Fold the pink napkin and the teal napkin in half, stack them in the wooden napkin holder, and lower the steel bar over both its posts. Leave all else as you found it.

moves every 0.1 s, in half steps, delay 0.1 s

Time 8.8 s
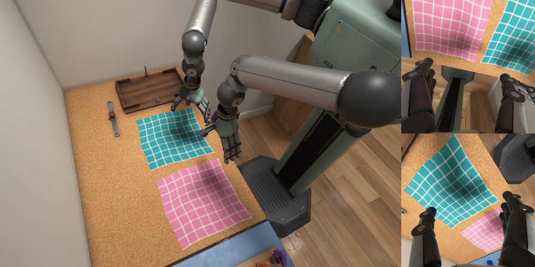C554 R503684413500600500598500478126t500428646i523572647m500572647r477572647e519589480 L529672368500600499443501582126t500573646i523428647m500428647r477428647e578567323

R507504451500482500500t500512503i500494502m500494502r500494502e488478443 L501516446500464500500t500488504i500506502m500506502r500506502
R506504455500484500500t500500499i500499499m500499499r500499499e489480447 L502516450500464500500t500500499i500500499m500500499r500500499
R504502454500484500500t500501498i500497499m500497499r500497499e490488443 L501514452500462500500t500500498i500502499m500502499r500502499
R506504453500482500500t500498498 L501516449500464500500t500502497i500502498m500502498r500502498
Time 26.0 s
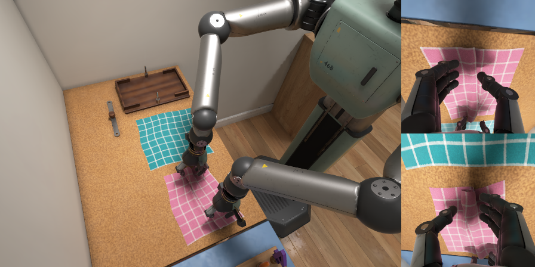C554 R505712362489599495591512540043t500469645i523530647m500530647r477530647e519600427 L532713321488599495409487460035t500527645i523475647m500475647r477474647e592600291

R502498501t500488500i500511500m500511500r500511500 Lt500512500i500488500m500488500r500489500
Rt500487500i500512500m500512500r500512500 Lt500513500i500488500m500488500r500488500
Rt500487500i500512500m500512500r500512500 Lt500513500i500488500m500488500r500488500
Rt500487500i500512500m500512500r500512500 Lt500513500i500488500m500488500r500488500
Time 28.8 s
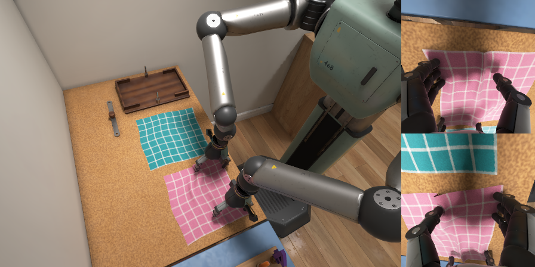C554 R526718372489599495591512539105t500441645i523555647m500563645r477556647e518603434 L543718327488599495409487460102t500559645i523438646m500439646r477446647e595604288

R511466506i500502500m500495501r500500501 L509468502500500500500i500506501e502478494
R490450497501500498500i500498500m500497500r500498500 L494448495503502497500i500505501m500502500r500501500e502470494
R462454486504500493500t500504500i500495500m500495500r500496500 L473450483504502493500t500496500i500507501m500505500r500506500e491466505
R444468482506502487500i500494500m500495500r500495500 L462464474505502488500i500508500m500505500e483480514
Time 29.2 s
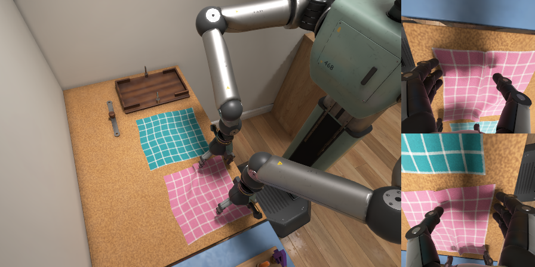C554 R529711374489599495591512539098t500442645i523559647m500557647r477558647e517599435 L545712327489599496409488460098t500558645i523439646m500443647r477441646e596600286

R439474480506502487500i500494500m500495500r500496500 L458472473506502487500t500493500i500510500m500505500r500506500e478488521
R447478482505502488500i500495500m500495500r500496500 L464476475505500488500t500493500i500506500m500505500r500506500
R471488491504500493500t500502500i500495500m500495500r500496500 L480486486504500493500t500499500i500506500m500505500r500506500
R490492497t500502500i500496500r500496500 L494492495t500501500
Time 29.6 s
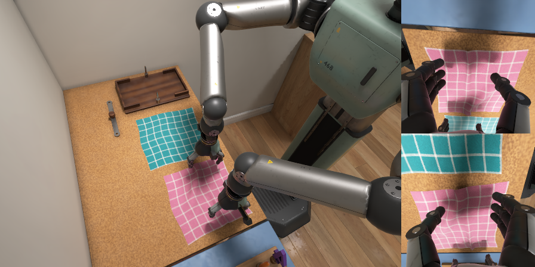C554 R517706370498600499592502539089t500445645i523552646m500552647r477553647e517596434 L536706321498600499408498461087t500553645i523448646m500448646r477448646e593596290

Rt500503500i500497500r500496500 Lt500499500
Rt500504500 Lt500497500
Rt500504500 Lt500499500i500502500m500502500r500501500
Ri500497500m500497500 Lt500495500i500504500m500504500r500503500
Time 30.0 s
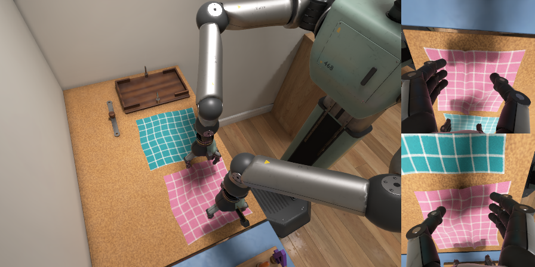C554 R515705369499600500592501539084t500447645i523549646m500549647r477548647e517595433 L535705320499600500408499461083t500552645i523451646m500451646r477452646e592595290

Rt500501500i500499500m500499500 Lt500498500i500501500m500501500r500500501
Lm500499500
R500508497t500505500i500497500m500498500r500497500 L497508500t500498500i500502500m500502500r500502500
R492524491501500498500t500503500i500499500m500499500r500499500 L486526498498500499500t500499500i500502501m500501500r500501500
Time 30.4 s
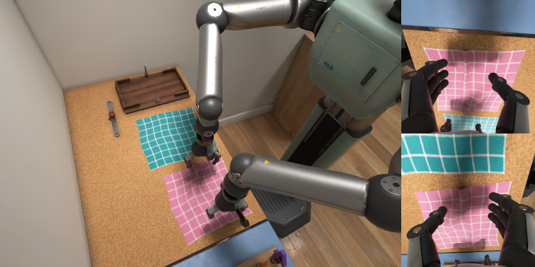C554 R515705369499600500592501539081t500449645i523547646m500547647r477548647e517595433 L535705320499600500408499461079t500550645i523453646m500453647r477452647e592595290

R487540487t500502500i500498500 L478542498500500497500t500496500i500504500m500503500r500503499
R487546487t500505500i500497500m500497500r500498500 L476550498t500498500r500502500
R492548491t500501500i500499500m500499500r500499500 L483550499t500496500i500503500m500504500r500505500
R498540496500500500500t500503500i500498500m500498500r500498500 L494542501t500496500
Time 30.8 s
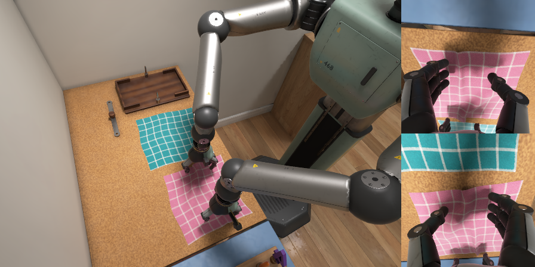C554 R513713367501600500592499539076t500452645i523545646m500546647r477546647e519601428 L531714320501600500408501461075t500548645i523456646m500455646r477455646e588601296

R502530501t500499500i500501500m500501500r500500499 L502530501
R504518501 L502518501i500503500m500502500r500502500
R503510500 L502510501t500493500i500506500m500505500r500504500
Lt500499500i500501500m500501500r500501500
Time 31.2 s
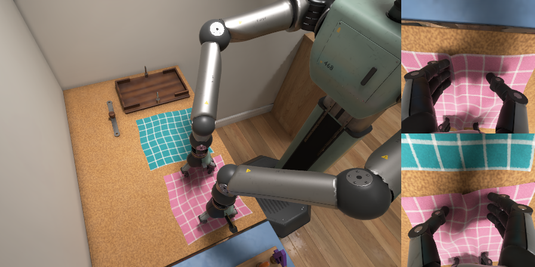C554 R512720366501600501592499539074t500453645i523544646m500545646r477545646e520605426 L530720320501600500408501461069t500545645i523457646m500458646r477458647e587606298

Rr500500501 Lt500494500i500503500m500503500r500503500
Ri500502501 Lt500490499i500505500m500505500r500505500
Lt500491499
Rr500500501 L500510500t500493500i500504500m500504500r500504500
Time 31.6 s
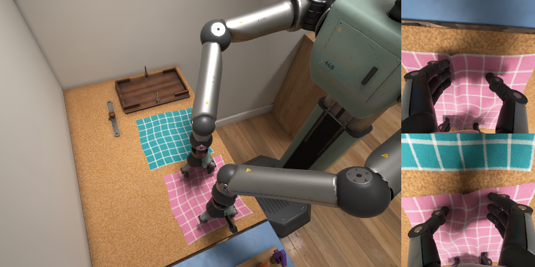C554 R512720366501600501592499539074t500453645i523544646m500545646r477545646e520606425 L530720320501600500408501461067t500542645i523458646m500458646r477458646e587606299

L496510499t500501500i500499500m500499500r500499500
L494508498t500509500i500493500m500493500r500493500
Rt500499499i500503500 L493508496t500513500i500492500m500492500r500492500
L493508496t500515500i500492500m500492500r500492500
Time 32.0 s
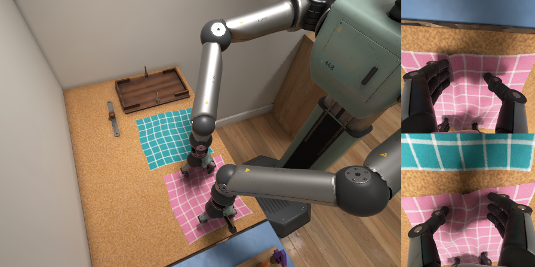C554 R512720366501600501592499539074t500453645i523544647m500546646r477545646e520606425 L529720319501600500408501461069t500541644i523455646m500455646r477455646e586606299

L496508499500500500500t500514500i500494500m500494500r500494500
R500508500t500503500i500497500m500496500r500496500 L498508499t500496501i500505501m500505501r500505501
R497508497499502502500t500506500i500495500m500495500r500495500 L494508498m500506500r500505500
R494508498t500506501 L493508496t500496500m500506500
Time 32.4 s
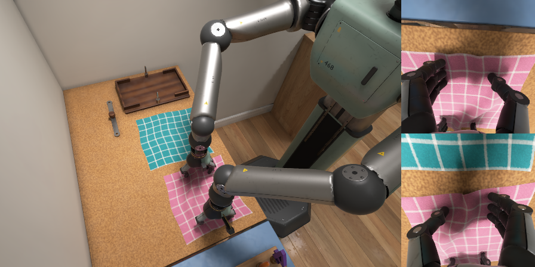C554 R512720366502600501592498539074t500454644i523545647m500545646r477546646e520606425 L527720319501600500408501461079t500547645i523450646m500450646r477450647e586606300

R491508495m500495500 L491508495t500497500m500505500r500505500
R488508495t500505500m500495500r500495500 L491510495i500501500m500505500r500505500
R490508497t500505500i500495500m500495500r500495500 L489508494t500496500i500501500m500505500r500505500
R488508495t500505500i500495500m500495500 L488508495t500496500i500501500m500505500r500505500
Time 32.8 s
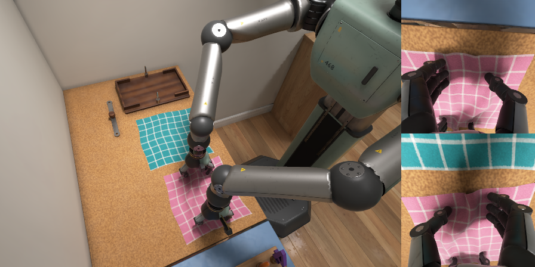C554 R510720365501600500592499539066t500459645i523544646m500543646r477544646e521606424 L526720318501600500408501461069t500542644i523450646m500455646r477454646e585607302

R488508495t500505500r500495500 L488508495t500496501i500501500m500505500r500505500
R488508495t500504500i500495500m500495500r500495500 L487508494t500496501r500505500
R488508495t500504500i500495500m500495500 L487508494t500497501m500505500r500505500
R488508495t500504501r500495500 L489508494t500497501m500505500r500505500
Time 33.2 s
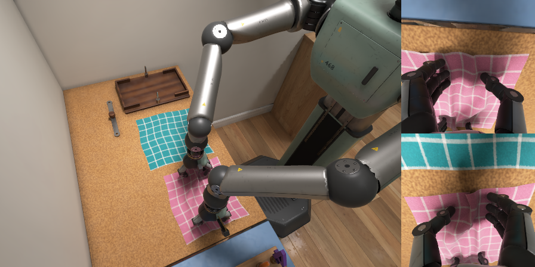C554 R508720364502600501592498539058t500467644i523543646m500542646r477542646e521606423 L523720317501600500408501461058t500532644i523449646m500456646r477457646e584607304

R487508494t500503501 L489508494t500497501r500505500
R487508494t500503501i500495500 L488508495t500497501
R487508494t500503501i500495500m500495500r500495500 L487508494t500498501m500505500r500505500
R487508494t500503501 L487508494t500498501
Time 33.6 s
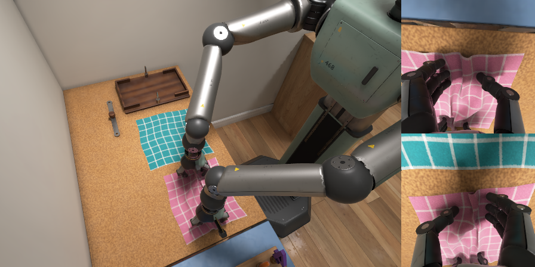C554 R506720363502600501592498539050t500474644i523542646m500542646r477542646e522606422 L521720316501600500408501461049t500524643i523449646m500457646r477458646e582608306

R487508494t500502501i500495500 L487508494t500498501
R487508494t500502501 L487508494t500499501
R485506496t500502501 L487508494t500499502m500501500
R488506495t500502501 L488508495t500499502
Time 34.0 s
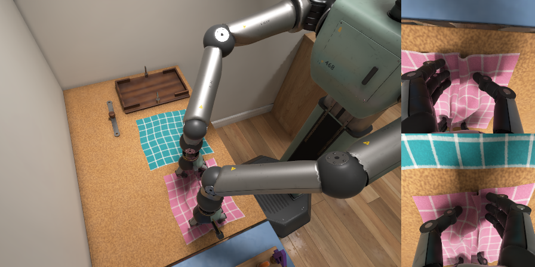C554 R505720363502600501592498539043t500481643i523541646m500541646r477541646e522607420 L519720315502600501408502461043t500517643i523449646m500457646r477458646e581609309

R491506498t500502501i500495500m500500501r500500501 Lt500500502m500501500r500501500
Rt500502501m500501500r500501500 Lt500500502m500501500
Rt500502501i500495500m500499500 Lt500499502r500501500
Rt500502501i500495500m500499500 Lm500501500r500501500
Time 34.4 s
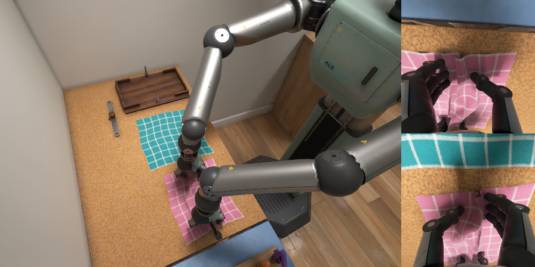C554 R503720362502600501592498539041t500484644i523539646m500543647r477543647e523607420 L518720315502600500408502461040t500513643i523449646m500455646r477456646e581609311

Rt500503501m500499500 Lt500499502r500501501
Rt500484501i500489500m500484500r500485500 L503506500t500518502i500523500m500516500r500515500
R503500503t500478501i500487500m500481500r500482500 L504502501t500529501i500527500m500519500r500518500
R503496503t500475500i500487500m500480499r500481499 L504496501t500532500i500528499m500518500r500520499
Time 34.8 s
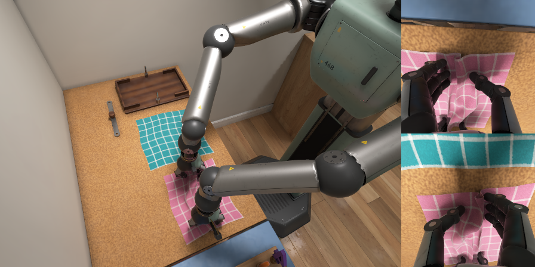C554 R503720362501600500592498539039t500485644i523538647m500542647r477541647e523607420 L518720315501600500408501461036t500511644i523452646m500457646r477457647e581609310

R503496503i500493500r500490500 L504496501t500528499i500522498m500505500r500511499
R507496504500500500500t500491499i500500499m500497499r500499500 L510498503i500513498m500499501r500502500
R510496503t500502500i500503500m500503500r500504500 L515498504t500499500m500496500
R510496503t500501500i500499500m500500501r500499500 L515498504i500501500m500501500r500501500
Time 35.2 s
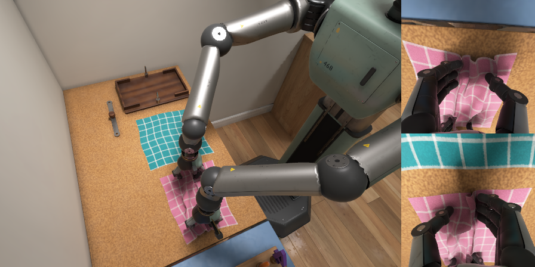C554 R504719362501600500592499539043t500463645i523526646m500524646r477525646e522606421 L518720315501600500408501461052t500542644i523480645m500472646r477474646e582608308

R511498506t500506500i500496500m500498500r500496500 L512498505t500487500i500498500m500505499r500503499
R509500505t500501500i500501500m500503500r500502500 L511498506t500486499i500499500m500507499r500505499
R507500504t500504500i500503500r500504500 L510498503t500488498i500501500m500507499r500505499
Rt500503500 L509498502t500499501i500489502m500495501r500494501
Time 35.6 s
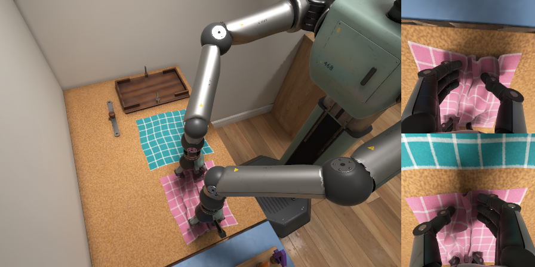C554 R506719363501600500592499539042t500466645i523526646m500525646r477525646e521606422 L521720316501600500408501461038t500532644i523480645m500476646r477476646e583607306

Lm500493501
R503498503 Li500490501
hold
hold
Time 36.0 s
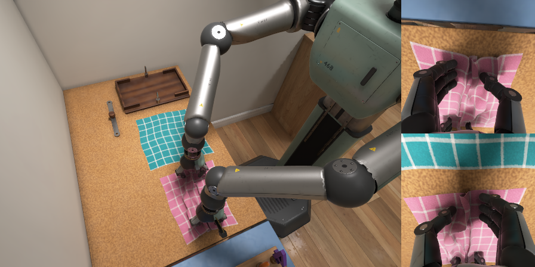C554 R506719363501600500592499539043t500468645i523529646m500529646r477529647e521606423 L521720316501600500408501461043t500532645i523471647m500471647r477470646e583607305

R497498497
R491498495
R493502496 L504502501
R496504499
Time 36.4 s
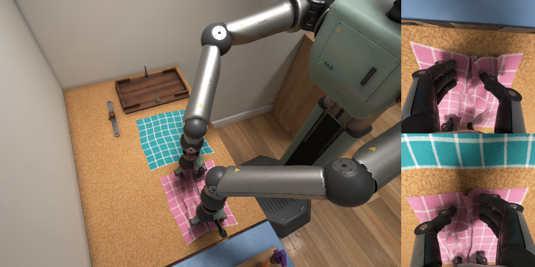C554 R504719363501600500592499539042t500468645i523529646m500529646r477529647e522606422 L521720316501600500408501461044t500532645i523470647m500470647r477470647e583607305

R500504500 L503504500
R500506500t500501500i500499500m500499500r500498500 L502508501t500498500i500502500m500502500r500502500
R497506500t500504500i500495500m500496500r500495500 L500508500t500495500i500505500m500505500r500505500
R496506499 L497508497
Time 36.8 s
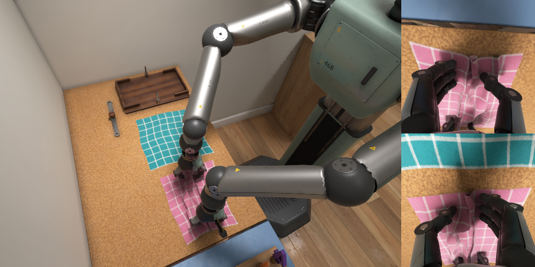C554 R504720362501600500592499539041t500469644i523529646m500528646r477529646e522606421 L521720316501600500408500461044t500532645i523470646m500470647r477470647e583608305

R491506498m500496500 L494508498r500505500
R490506497t500504501i500495500m500496501r500499500 L493508496t500495500i500505500m500502500r500505500
R488506495t500504501i500499500m500496501r500499500 L493508496t500495500i500505500m500501500r500505500
R488506495t500504501i500501500m500495500 L493508496t500495500i500505500m500501499r500505500
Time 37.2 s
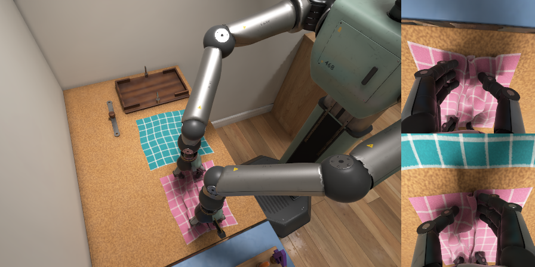C554 R503720362502600501592498539031t500475644i523527647m500524647r477531647e523607420 L520720316501600500408501461042t500527645i523474647m500468647r477477646e582608307

R490508497t500504501m500498500r500499500 L493508496t500495500i500505500m500501499r500505500
R490508497t500504500m500497499 L491508495t500496500i500505500m500501499r500505500
R490508497t500505500m500497499 L491508495t500496500i500501499m500499500r500505500
R488508495t500505500m500497499 L491510495t500496500i500502499r500505500
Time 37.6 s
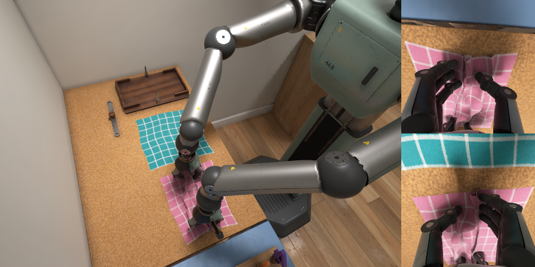C554 R501719361502600501592498539031t500481645i523529647m500530648r477530647e523607418 L519720315502600500408502461037t500522645i523472647m500468646r477482647e581609309

R488508495m500498499 L491510495t500496500i500502499r500505500
R490506497t500504500m500498499 L491508495t500497501i500501500r500505500
R491506498t500504501r500499500 Lt500497501r500501500
Ri500499500r500499500 Lt500496500
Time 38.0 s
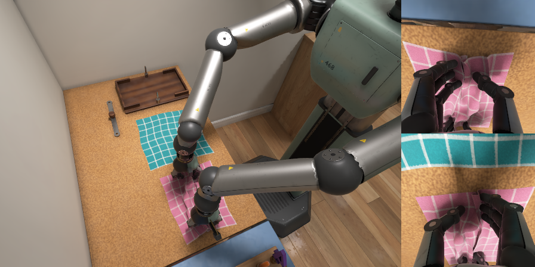C554 R500720361502600501592498539026t500486644i523530647m500530647r477534647e524608417 L517720314502600501408502461033t500517645i523472647m500467646r477481648e580610311

Rt500504501i500499500 Lt500495500
Rt500504500m500501500r500499499 Lt500495500r500503499
Rt500505500 Lr500503499
Rt500505500 L502508501t500495500r500503499
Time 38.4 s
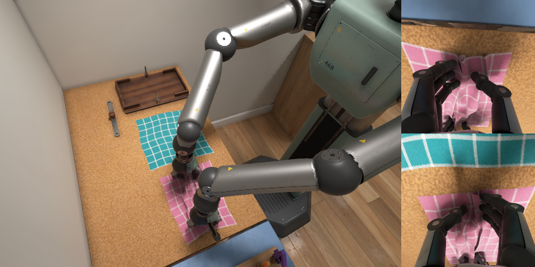C554 R499720360502600500592498539022t500490645i523532647m500530646r477535647e524607417 L516720314501600501408501461029t500514645i523470647m500467646r477477648e580609311

Rt500505500i500499500 Lt500498499i500502500m500501500r500504499
R503504503t500505500 Lt500495498i500506499m500504500r500505499
Rt500505499 L506506502t500491495i500509498m500506499r500507498
Rt500502499m500499500r500499500 Lm500506499
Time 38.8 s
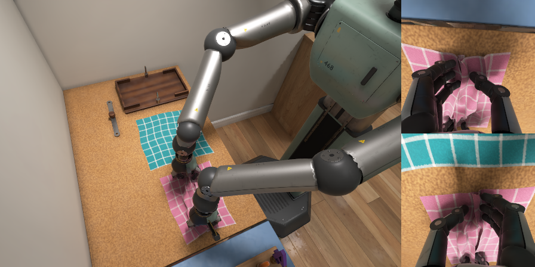C554 R498719360501600500592499539020t500493645i523533647m500530646r477535646e524607417 L516720314501600500408501461026t500511645i523469647m500468646r477481647e580609311

Rt500506497i500496499m500496500r500497500 Lt500493497
Rt500510495i500493498m500494499r500494499 Li500505500
Rt500510495m500494499 Lm500503500r500504499
Rt500508496i500494499r500495499 Lt500498500i500502500m500504500r500504499
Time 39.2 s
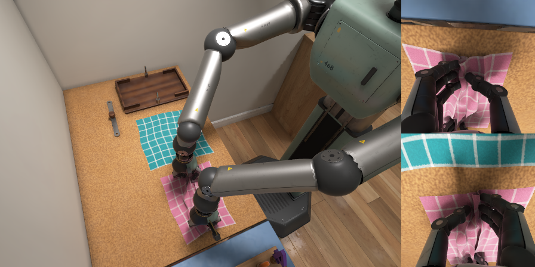C554 R499720360501600501592499539010t500499643i523529646m500527646r477532646e524607417 L517720314501600500408501461014t500503641i523476645m500471646r477484646e580610311

Li500503500
R502498501t500493504i500501501m500500501r500501501 L502498501500500500500r500503500
Rt500494505i500499501m500497501r500498501 Lt500498500m500504500
Ri500497501m500496500r500497501 Li500503500m500503500r500503500
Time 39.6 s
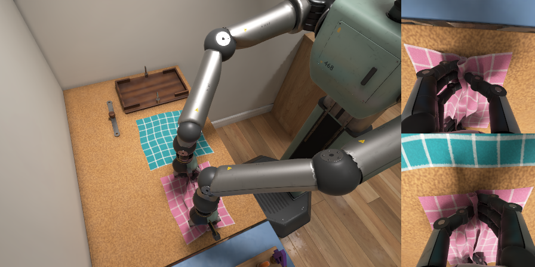C554 R499720360501600501592498539007t500502642i523526646m500526646r477529646e524607417 L516720314502600500408502461010t500502641i523478646m500474646r477487645e580609312

R502500501t500498502m500495500 Lt500498500m500503500
Ri500496500m500495500r500496500 Lt500498500i500503500r500503500
Ri500495500m500495500r500496500 Lt500497499m500502499r500503499
Rm500495500r500495500 Li500503499m500502499r500504499
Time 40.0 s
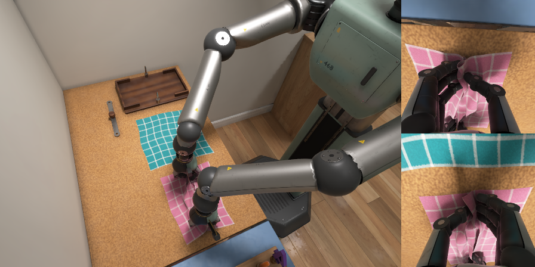C554 R499720360501600501592499539006t500499644i523524647m500523646r477526646e524607417 L516720314501600500408501461006t500500641i523480646m500477646r477489645e580609311

R502502501500500500500i500495500m500495500 L503502500t500497499
R499504502i500495500m500495500r500496500 L501504498
R497506500i500494500m500495500r500496501 L501506498i500501500m500501500
Ri500499499m500494499r500496500
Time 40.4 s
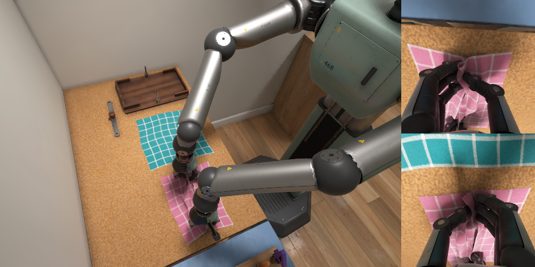C554 R499719360502600501592498539002t500499645i523522647m500519647r477520646e524607417 L516720314501600500408501461003t500498640i523482645m500478645r477490645e580610312

Rm500494499r500495500
Rm500499499r500494499 Li500501500r500503500
Lm500501500
hold
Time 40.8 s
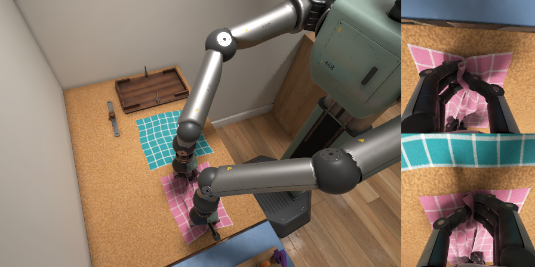C554 R499720360502600501592498539003t500499644i523521646m500519647r477517647e524608416 L516720314501600501408502461002t500498641i523483645m500479645r477490645e580610312

Rt500501499r500498499
Rt500505498i500498500m500496499r500496499
Rt500508496i500496499m500494498r500494498 L501504498
R499504502t500509495i500495499m500493498r500493498
Rt500507496 L501502498
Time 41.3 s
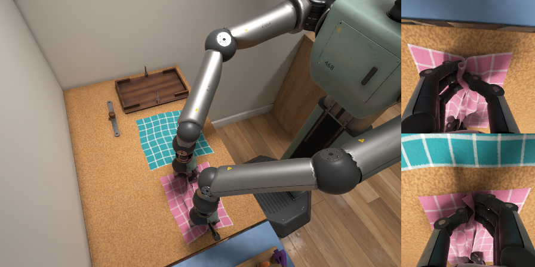C554 R499720360502600500592498539000t500501643i523520646m500519646r477516646e524608417 L516720314501600501408502461002t500499641i523483645m500479645r477490645e580610312

R499502502
R499500502
L503500500m500501500
R500500500 Lt500498500
